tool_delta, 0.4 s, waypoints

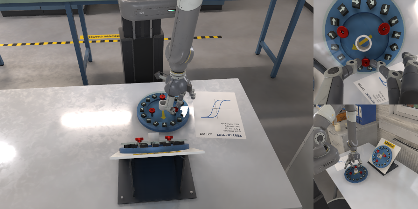R 85 802 832, 0 100 0, 57 0 82, 21, tips 0 -24 175, 30 106 171, 0 21 178, -30 107 170. Base. Camera 1600, 0 69 73, 100 -1 0

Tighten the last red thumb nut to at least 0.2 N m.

R500500500500500573485t500508498i500491505m500490496r500490505 B500500500
